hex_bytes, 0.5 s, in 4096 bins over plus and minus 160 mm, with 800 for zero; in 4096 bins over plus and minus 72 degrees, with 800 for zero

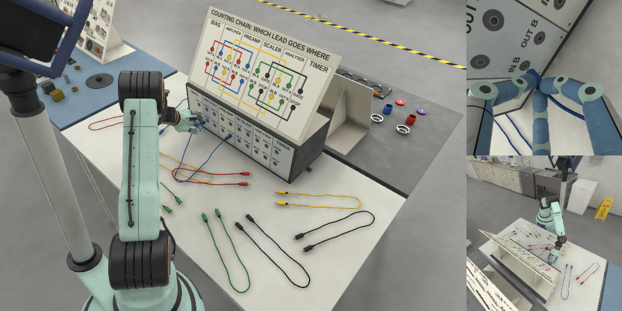R -141 854 994, 50 69 53, -46 73 -51, 8, tips 0 -19 146, 8 -1 141, -9 -1 143. Base. Camera 925, 0 72 69, 100 0 0

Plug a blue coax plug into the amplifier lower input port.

7E37CF88A8337FA806F15800800800800800800800800800800800800
